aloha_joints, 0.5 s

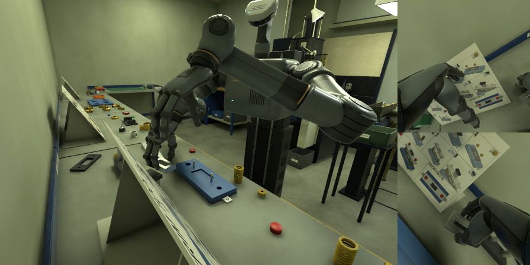R joints 38 28 -48 113 17 -90 58, 559 -14 945, 1 1 -100, 99 11 1, 41, tips 17 19 124, 26 76 125, 6 76 124, -13 42 57. L joints 54 49 -34 114 47 -97 56, 610 138 1108, 0 0 -100, -100 0 0, 96, tips 17 13 122, 29 -106 123, 6 -107 125, -18 -107 121. Torso joints 659. Base. Camera 866 479 1232, -65 -69 -31, -73 68 2
[0.951, 0.848, -0.601, 1.990, 0.813, -1.695, 0.970, 1.00, 0.017, 0.013, 0.122, 0.029, -0.106, 0.123, 0.006, -0.107, 0.125, -0.018, -0.107, 0.121, 0.658, 0.481, -0.838, 1.974, 0.296, -1.578, 1.006, 0.42, 0.017, 0.019, 0.124, 0.026, 0.076, 0.125, 0.006, 0.076, 0.124, -0.013, 0.042, 0.057, 0.659, 0.000, 0.000, 0.000]

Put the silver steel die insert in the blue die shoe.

[0.950, 0.848, -0.601, 1.991, 0.812, -1.695, 0.970, 1.00, 0.017, 0.013, 0.122, 0.029, -0.106, 0.123, 0.006, -0.107, 0.125, -0.018, -0.107, 0.121, 0.633, 0.286, -1.058, 2.073, 0.057, -1.917, 1.352, 0.27, 0.018, 0.037, 0.120, 0.025, 0.066, 0.123, 0.006, 0.067, 0.122, -0.013, 0.041, 0.058, 0.659, 0.000, 0.000, 0.000]
